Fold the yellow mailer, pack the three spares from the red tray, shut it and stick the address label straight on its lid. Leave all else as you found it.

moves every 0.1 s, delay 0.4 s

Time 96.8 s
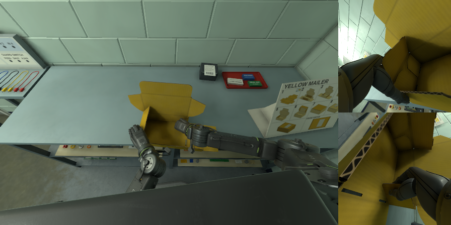C556 R517657328521585547411497546000t513533604i518543606m505542603r490540601l477540592e597601275 L465642309470585544541553426081t513509603i517411604m504410605r489410602l476412586e448624208 E493556

L497502507499502500500t500498500
L496502510499503500500t500498500
L496502512499504501500t500498500
L496502512499505501500t500499500
L496502511499504501500
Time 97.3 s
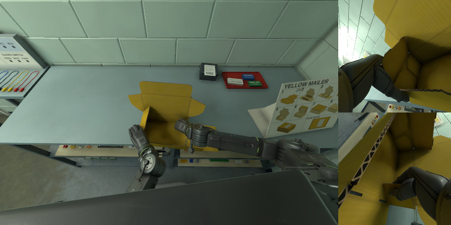C556 R517657328521585547411497546000t513533604i518543606m505542603r490540601l477540592e597601275 L465642310471585544541553425081t514507604i517411604m504410605r489410602l476412586e447624209 E493556

hold
R500511500 L498502505499501500500
hold
hold
hold
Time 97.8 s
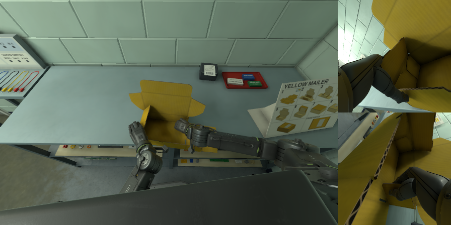C556 R517657328521585547411497546000t513533604i518543606m505542603r490540601l477540592e597601275 L464642314473585545536553423081t513507603i517411604m504410605r489410602l476412586e445625211 E493556

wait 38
Lt501498501
hold
hold
hold
hold
hold
hold
hold
hold
hold
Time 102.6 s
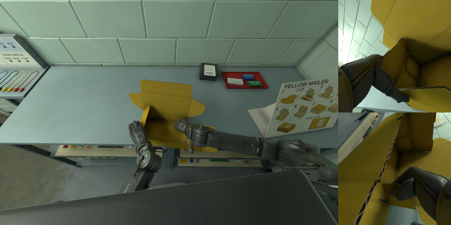C556 R517657328521585547411497546000t513533604i518543606m505542603r490540601l477540592e597601275 L464642314473585545536552423081t513507603i517411604m504410605r489410602l476412586e445625211 E493556

Lt500498500
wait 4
L499503502500501500500
L499504502499504500500e486501503
L500505503499509500500e477500504
L500507504498514500500e469499504
L500508505498519500500
L500508505497521499500
L499508505497522499500
L499507505496522499500
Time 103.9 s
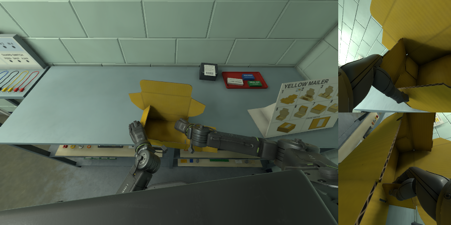C556 R516657328521586547411497546000t513533604i518543606m505542603r490540601l477540592e597601275 L464643315477585547531552420081t513507603i517411604m504410605r489410602l476412586e439625212 E493556

L500506505494522499500
L501506504493522499500
L503507504492522500500i505503502
L504507503493523500500i506504502
L506507502494523500500t500501500i507504502
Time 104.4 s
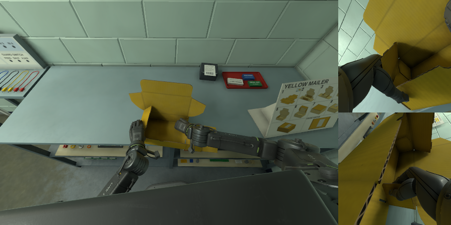C556 R517657328521585547411497546000t513533604i518543606m505542603r490540601l477540592e597601276 L465645316493587548503548412081t513507603i513408603m503410605r489410602l476412586e422622215 E493556

L507506501493523501500i507505502
L507506499492522502500t499500500i507506503m502502501
L507504499490522503500i507506502m502503501
L507503498489521504500i505506502m502504501
L505503498489518504500t500502501
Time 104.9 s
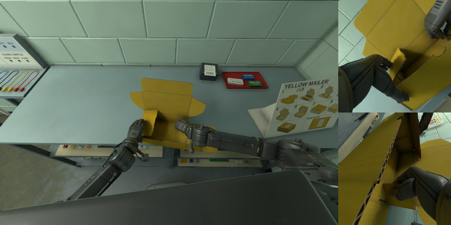C556 R517657328521585547411497546000t513533604i518543606m505542603r490540601l477540592e597601275 L467646316507591541475542413081t514508603i516409603m502408604r489410602l476412586e406615223 E493556

L503502498490515504500i502503501m502505501
L499500496489514504500t500502500i501503501r501500500
L494498493487514506500t500502500i500502501m501505502
L490496490485514508500i499501501m500505502
L489495489486515509500i496499500m500506502
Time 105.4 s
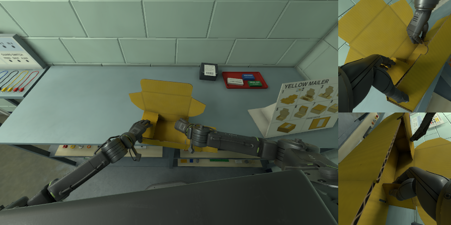C556 R517657328521585547411497546000t513533604i518543606m505542603r490540601l477540592e597601275 L470647315512595528451530418081t513509603i522413605m503408605r489410602l476412586e395606237 E493556

L489496493489517507500i496497499m500507501
L490499498493519504500i496495498m500508501
L490501503496520502500
L491501506498521500500m499508501
L491501507499521500500
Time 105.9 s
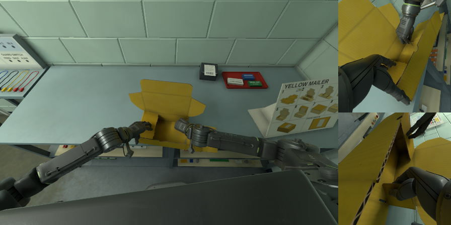C556 R517657328521586547411497546000t513533604i518543606m505542603r490540601l477540592e597601275 L466645310505600508431509428081t513511603i520414605m504408605r490410602l476412586e387596247 E493556

L491502508499521499500t500499500i500498499m499508501
L493503510500521499500e500488517
L495504513500521498500t500498501i500499500m499509501r500502500l500501501
L499505516500520496500
L501506518500520495500t500497501i501500500m498509500r500503500l500502501
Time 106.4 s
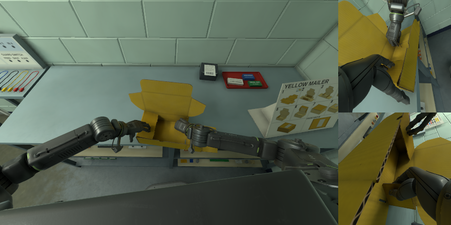C556 R517657328521586547411497546000t513533604i518543606m505542603r490540601l477540592e597601275 L463645311506600504414507450081t513511603i517414605m504411605r490410602l476412586e384589253 E493556

L502506519501520494500t500498501
L502507519501520494500t500497501i500502500m499503500
L503507519501520493500m500499500r500502500l500501501
L504508520501520493500t500498500i500502500m500501500l500499500
L507510520500517493500t500496500i500505500m500501500r500504500l500503502
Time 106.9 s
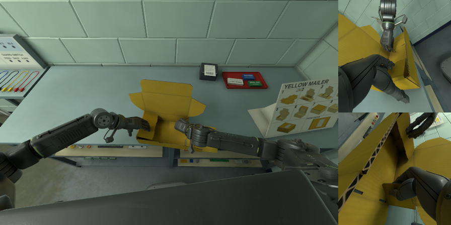C556 R517657328521585547411497546000t513533604i518543606m505542603r490540601l477540592e597601275 L462646317512599502403512479079t513508604i518414605m504418605r490413602l476414587e387588261 E493556

L510514519500513493500t500494500i500508500r500507500l501508504
L508516514500508499500t500490500i500499500m500501501r500511500l501510504
L504516509501504505500t500489499r500511500l500510503
L499515505503502511500t500490499r499499500l500508501
L497513504504500511500t499489500r499496500l500508500
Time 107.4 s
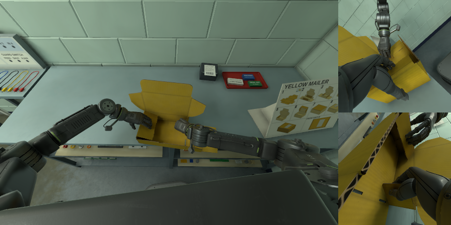C556 R517657328521586547411497546000t513533604i518543606m505542603r490540601l477540592e597601275 L464649325523597498403523508072t513503605i518419605m504418605r490417602l476416588e398594270 E493556

L496509503507501508500t499488500m500499500l500511500
L495506503509502503500t500490500l500501500
L495503503511502500500t500491500l500498500
L495503503512502498500t500499500
L496502503511502498500t500503500l499497500e492499493
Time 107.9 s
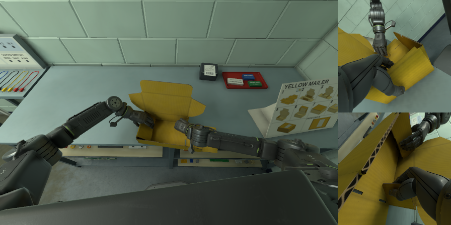C556 R517657328521586547411497546000t513533604i518543606m505542603r490540601l477540592e597602275 L465655328515599500402515514057t513487604i518417605m504418606r489421602l477431591e401594273 E493556

L496502503509502499500t500497499i500505501m499502500r500501500l499492499
hold
Li499506501r500501500
Lt500497499m500502500r500501500
Lm500502500r500501500
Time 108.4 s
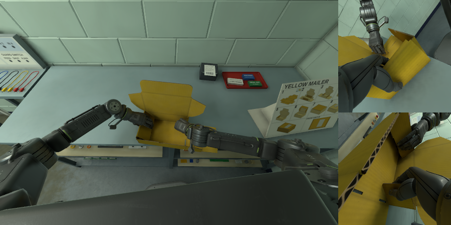C556 R517657328521586547411497546000t513533604i518543606m505542603r490540601l477540592e597601275 L464656330515598515403512519053t513481604i518415605m504416606r489420602l477428591e398594270 E493556

Li499505501r500501500
Lm500502500r500501500
Lr500501500
Lr500501500
Lr500501500l500501500
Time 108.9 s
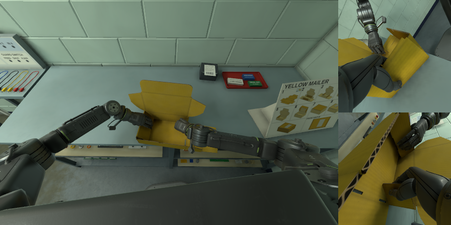C556 R517657328521586547411497546000t513533604i518543606m505542603r490540601l477540592e597601275 L463656330515597518403511521045t513475603i518417605m503418605r489422602l477421590e398594270 E493556

L499501501500500499500r500501500
L498504501499501497500r500501500
L497507501499501495500r500501500
L498511501499500495500
L499513500
L500513500500500499500t500499500i500504500
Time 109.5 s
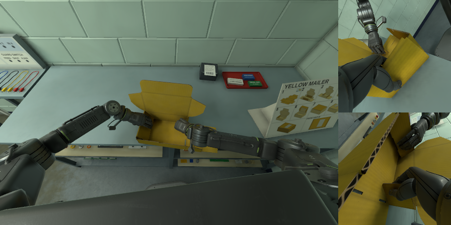C556 R517657328521586547411497546000t513533604i518543606m505542603r490540601l477540592e597601275 L463657330516597518403512521044t513475603i518418606m503419605r490423602l477422590e398594270 E493556

L499500500t500497500m500501500r500501500
L498499501t501496500i500504501m500502500r500501500
Lt501494499i500505501m500503500r500502500l500501501
Lt501493498i500508501m500503500
Lt500494498m500503500r500502500
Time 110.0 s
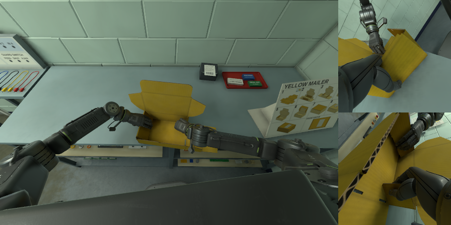C556 R516657328521586547411497546000t512533604i518543606m505542603r490540601l477540592e597602275 L463659330521596517404517521043t513475603i517420606m503420605r490424602l477422590e399596270 E493556

Li500506500r500502500l500502501
Lt500496499l500501500
L499505501i500504500r500502500
L498513502i500503500l500501500
L498515502l500499500
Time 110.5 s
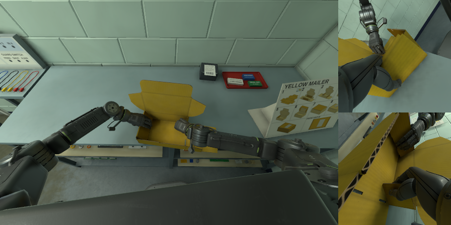C556 R517657328521586547411497546000t512533604i518543606m505542603r490540601l477540592e597601275 L463658330520596517404516521036t513472603i517423606m503424605r490426602l477423591e399596269 E493556

L497515501i500503500
hold
R499512500t506535479l500498499 Lt500496499
hold
hold
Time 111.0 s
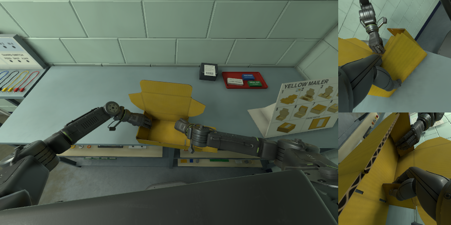C556 R516657328521585547411497546000t512533604i518543606m505542603r490541602l477540592e596602276 L462659331520596517404516521036t513473603i518425606m503424605r490428602l477427592e400597271 E493556

L497513502t501493498i500504500m500502500
Lt502482493i500510500m500505499r500501500
Lt503477490i500513500m500506499l500501500
Lt503475489i500514499m500506499r500504500
L497513501t503474489i499513499m500505500r500504500
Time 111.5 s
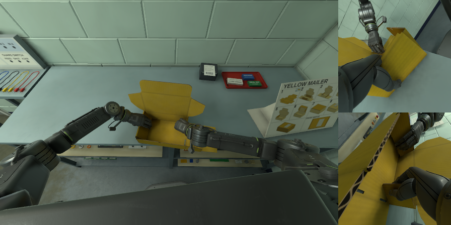C556 R516657328521585548411497545000t512533604i518543606m505542603r490541602l476540592e596602276 L462659331519597517403515520035t513473603i518426606m503425605r490428602l477425592e399597271 E493556

Lt503472488i499513498m500506500r500505500l500501500
Lt503471487r500504500
Lt504471485i500511497r500501500l500502500
Lt504470484i500511498r500497500
Lt504469483i499511498m500502499
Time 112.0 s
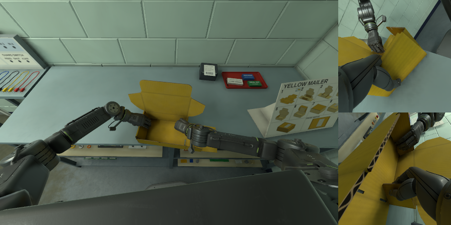C556 R516657328521585548411497545000t512533604i518543606m505542603r490541602l476540592e596602276 L462659331518597517403514520024t513470603i518434606m503434605r490433602l477427592e399596271 E493556

Li499511498l499501500
Lr500503500l499502500
Lr500505500
Lt504471485i500509498m501500500r500503500
Lt503475488i500507499m500499500r500497500l500501500
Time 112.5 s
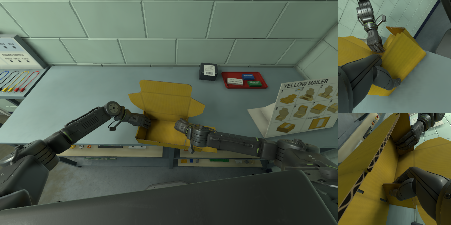C556 R516657328521585548411497546000t512533604i518543606m505542603r490541602l476540592e596602276 L462659331517597518403513520021t513470603i517436605m503436604r490431602l477429592e399596271 E493556

Lt502478490i500505499m500498500
Lt502480492i500503500m500497501
Lt502482493i500503500r500501500l500499500
Lt502483493i500503499r500502500
Lt501483494m500499500
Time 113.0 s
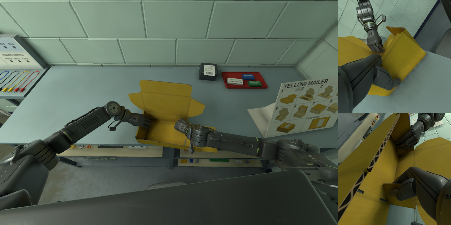C556 R516657328521585548411497546000t512533604i518543606m505542603r490541602l476540592e596602276 L462659331517597518403513520023t513470603i518436605m503435604r490432602l477431592e399596271 E493556

Lt501484494i500502500m500499500r500499500
hold
Lt501484494m500499500
Lr500501500
Lt501485495
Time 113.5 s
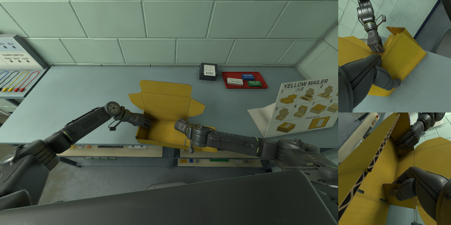C556 R516657328521585548411497545000t512533604i518543606m505542603r490541602l476540592e596602276 L462659331517597517403514520025t513471604i518434605m504432605r490433602l477430592e399596271 E493556

hold
Lr500499500
Lt501486495i500502499m500499500
Lt501489496i500500499
Lt501491497i500499500m500498500
Lt500492498
Lt500492498i499500500
Lt500493498m500499500
Li500499500
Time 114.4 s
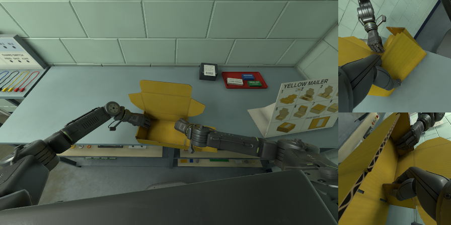C556 R516657328521585548411497545000t512533604i518543606m505542603r490541602l476540592e596602276 L462659331518597517403514520028t513472604i518432605m504431605r490432602l477430592e399596271 E493556

Lt500494498
Lm500499500
Lt500494499
hold
hold
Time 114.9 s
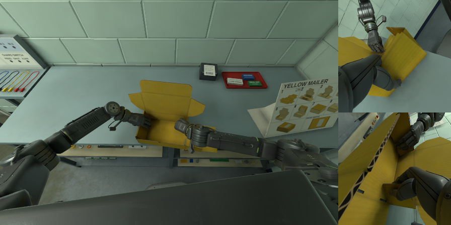C556 R516657328521585548411497545000t512533604i518543606m505542603r490541602l476540592e596602276 L462659331518597517403515520030t513472604i517430605m504429605r490432602l477430592e399596271 E493556

L496514502499502494500t501485495i500506500m500502500r500501500
L496514502499503491500t503473488i500513499m500506499r500502500l500501500
L496514502499502491500t504466482i500517498m500509499r500503500l500502500
R499512501 Lr499500500
L496515501m500503500r500498500l500499500
Lt504466481i499513496m500505499r500505499l500502500
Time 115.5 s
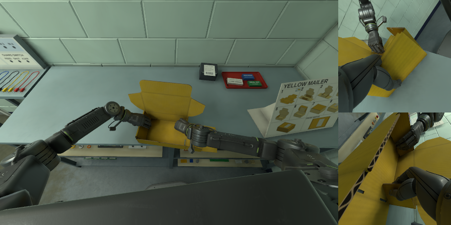C556 R516657328521585548411497545000t512533604i518543606m505542603r490541602l476540592e596602276 L462659331521596516404518521028t513472604i518433606m504431605r490433602l477430592e400597271 E493556

Lr501505499l500502500
Lr500505499
Lt505466480i500511497r500503500l500502500
hold
Lr500499501l500502500
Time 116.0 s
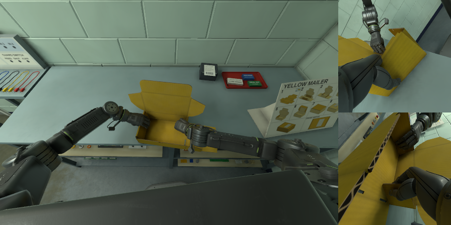C556 R516657328521585548411497546000t512533604i518543606m505542603r490541602l476540592e596602276 L462659332524596515404520520017t513469604i517440605m504440603r490437601l477433592e400597271 E493556

Lr500496501l500502500
Ll500501500
Lt504468483i500509498m500501500
Lt503472486i500506499m500499500r500502500l500499500
Lt503475488i500504499m500498500
Lt502477490i500504499
Lt502478491i500503499m500498501r500498500
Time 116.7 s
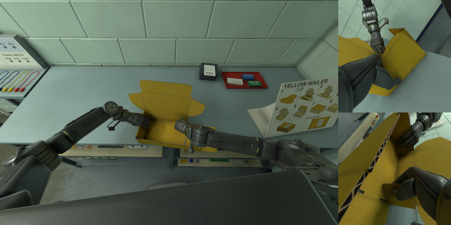C556 R516657328521585548411497546000t512533604i518543606m505542603r490541602l476540592e596602276 L462659332523596515404520520016t513469604i518440605m504440604r490436602l477436592e400597271 E493556

Lt502479492
Lt502480492i499503500
L499515501501502496500m500499500r500501500
Lt502481493i500503500
hold
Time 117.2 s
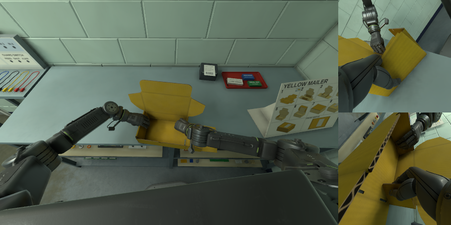C556 R516657328521585548411497546000t512533604i518543606m505542603r490541602l476540592e596602276 L462659331524596515404521520020t513470604i518438605m504437604r490436602l477435592e400597271 E493556

hold
Lt501484494i500502499m500499500r500499500
Lt501486495i500500499m500498500
Lt500488496
Lt500489496i499500500
Lm500499500
Lt500490497
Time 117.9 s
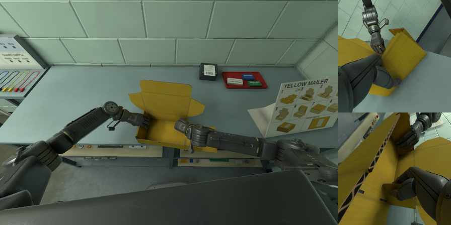C556 R516657328521585548411497546000t512533604i518543606m505542603r490541602l476540592e596602276 L462659332524596516404521521022t513470604i518436605m504435604r490437602l477435592e400598271 E493556

Li501501500
Lt500490497
Lt500491497
Li500501500m500499500
hold
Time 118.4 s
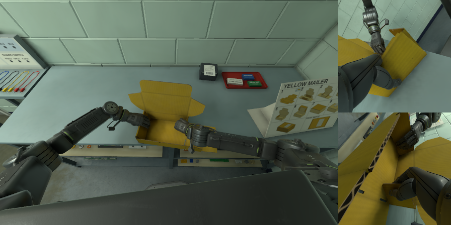C556 R516657328521585548411497546000t512533604i518543606m505542603r490541602l476540592e596602276 L462659331525596515405522521025t513471604i518434605m504434604r490436602l477435592e400598271 E493556

Lt500491498
hold
Lt501487496i500503500m500501500r500501500
L499515501t502476490i500509499m500504500r500502500
L501515500t504465481i500516497m500508499r500503499
L502515500t505464479i500516496r500502499l500501500
L503515500m500505499r500499500
Li499509498
L503515500l500499500
Lr500501500
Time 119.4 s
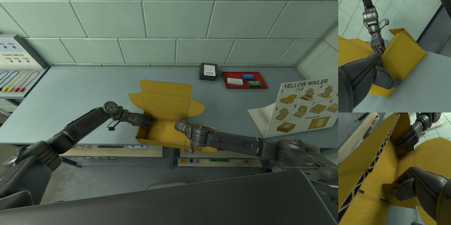C556 R516657328521585548411497546000t512533604i518543606m505542603r490541601l476540592e596602276 L462659331525596515405521521018t513470604i518441605m504438604r490438602l477435592e401598270 E493556

hold
Ll500501500
Lr500499500
Lr500498500
Ll500499500
Lr500501500
Lr500504499
L503513500l500501500
L503511500501502497500r500499500
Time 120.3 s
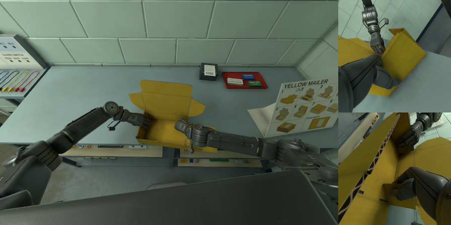C556 R517657328521585548411497546000t512533604i518543606m505542603r490540601l476540592e597602276 L462659331524596516404520521014t513469604i517444604m504442603r490437602l477435592e401597271 E493556

L502507501501502498500r500496501
L502504501501501498500
L501501501501501498500r500501500l500499500
L501499502501501498500r500504499
hold
Lr500498500l500501500
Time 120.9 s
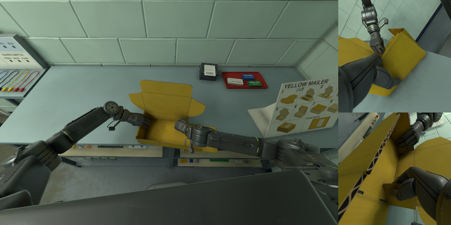C556 R517657328521585547411497546000t512533604i518543606m505542603r490540601l477539592e597602275 L462659331522596516404519521013t513468604i517444604m504442603r490436602l477436592e400597270 E493556

Lt503467481r500496501
hold
Lr500502500l500499500
Lr500504499
Lr500503499
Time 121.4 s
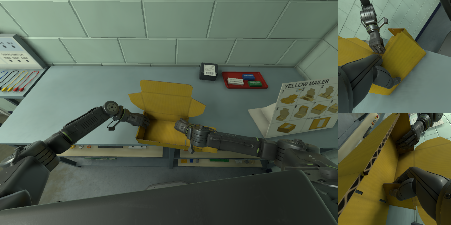C556 R517657328521585547411497546000t512533604i518543606m505542603r490540601l477539591e597601275 L462659331522596516404518521012t514467604i517444604m504442603r490437602l477436592e400597269 E493556

Lr500498500l500501500
Lr500496501
Lt502475487i500506498r500498501
Lt500491497i500502500r500501500l500499500
Lt500501500i500499500m500499500r500503499
Li500499500m500498500r500501499l500498500
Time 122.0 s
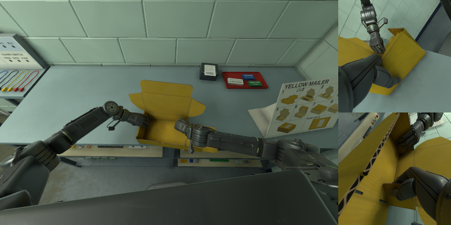C556 R517657328521585547411497546000t512533604i518543606m505542603r490540601l477539591e597602275 L462659331522596516404518521012t514467604i517444604m504442603r490438601l477435592e400597269 E493556

Lt500500499i500499500m500497500r500499500l500497500
Lt500500499i500499500m500497500r500497500l500496500
Li500499500
Lm500501500r500500499l500501500
Lt499499499i499500499m500503500r500502500l500503500
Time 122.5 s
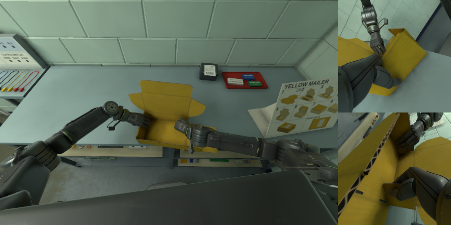C556 R517657328521585547411497546000t512533604i518543606m505542603r490540601l477539591e597602275 L462659331523596516404520521019t515471605i517441605m504440603r490438601l477434592e400597269 E493556

L501499500501499504500t499498499m500504500r500504500l500504500
L501497500501498508500r500504500l500504500
L502495500502498510500i500501500m500503500r500504500l500504500e493488505
L502494500502498510500m500503499l500504500
L501495501501499507500m500504499l500503500
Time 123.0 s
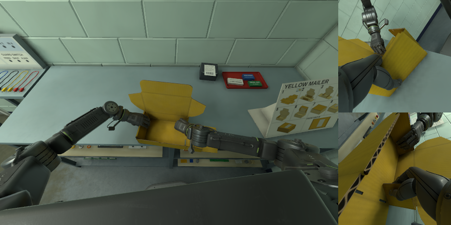C556 R517657328521585547411497546000t512533604i518543606m505542603r490540601l477539591e597602275 L463659331524596516404520522021t515472604i517438605m504439604r490437601l477433592e400597269 E493556

Lt500497499
L500499501500500501500i500501500
L500500500t498503500i501500501m500498501r500501501l499502500
Li501502501r500503501l499504500
L500501500t499503501i501503501m500498501l500505500
